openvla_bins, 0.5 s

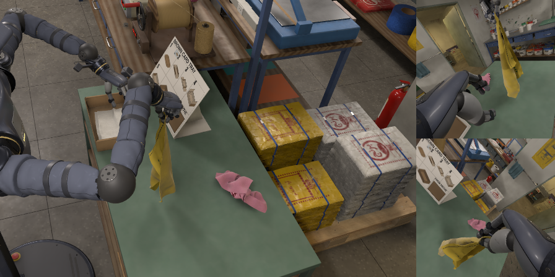R -139 -66 1384, -11 69 72, 75 -41 51, 0, tips 15 41 125, 27 49 125, 5 48 124, -10 43 56, -22 42 51. L -333 -131 1617, 11 91 41, -94 -4 34, 41, tips 15 -19 125, 24 -75 126, 6 -75 126, -10 -40 66, -21 -39 60. Base. Camera 2270, 11 -69 -72

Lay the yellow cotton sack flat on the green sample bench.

128 128 128 128 128 128 0 128 128 128 128 128 128 128 128 128 128 128 128 128 128 128 145 162 106 72 65 112 110 128 128 128 128 128 128 128 128 128 128 128 128 128 128 128 128 128 128
